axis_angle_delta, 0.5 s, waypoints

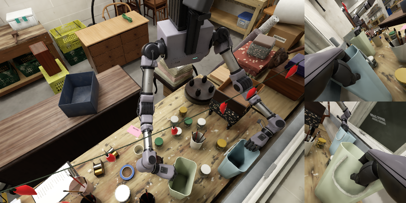R 604 -276 1133, 15 31 -94, 41 85 35, 0, tips 16 40 123, 21 53 125, 5 50 125, -11 47 122, -28 47 109. L 591 258 1127, 10 -35 -93, -25 89 -37, 0, tips 16 -36 123, 21 -49 124, 5 -48 124, -11 -47 122, -29 -50 109. Base. Camera 846 -425 2220, -60 14 -79, 29 96 -5

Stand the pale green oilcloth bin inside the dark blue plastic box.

right position: -0.1 0.0 7.5; rotation: 0.73 -0.68 0.03 0.6; thumb: 0.4 3.5 -1.9; index: -0.2 -2.3 -1.2; middle: 0.0 -1.0 -0.6; ring: 0.1 -0.5 -0.2; little: -0.1 0.0 0.0
left position: 0.0 0.1 7.6; rotation: -0.82 -0.56 -0.08 0.4; thumb: 0.5 -3.4 -1.8; index: -0.2 2.0 -1.0; middle: 0.0 1.0 -0.5; ring: 0.0 0.5 -0.3; little: -0.1 0.0 0.0
base: 0.0 0.0 0.0
